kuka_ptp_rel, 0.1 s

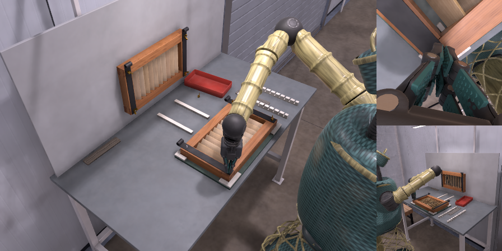R joints 114 4 75 121 -75 -68 -22, 430 206 78, 0 0 -100, -74 -68 0, 3. Torso joints 597. Base. Camera -108 895 1127, 55 -48 -69, -66 -75 0

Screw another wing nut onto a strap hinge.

PTP_REL {A1 0.02, A2 0.03, A3 -0.08, A4 -0.03, A5 0.04, A6 -0.05, A7 0.04}
GRIP(20.6)
